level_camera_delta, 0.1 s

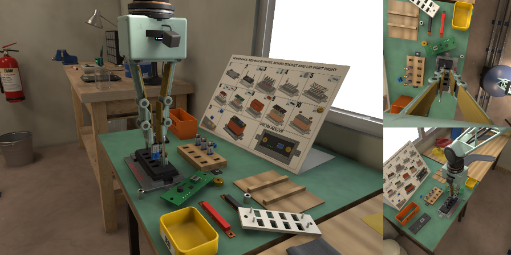R -80 207 540, 0 100 0, -88 0 -48, 15. Camera 325, 1 34 94, 100 -2 0

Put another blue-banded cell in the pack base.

R500513500500500500493
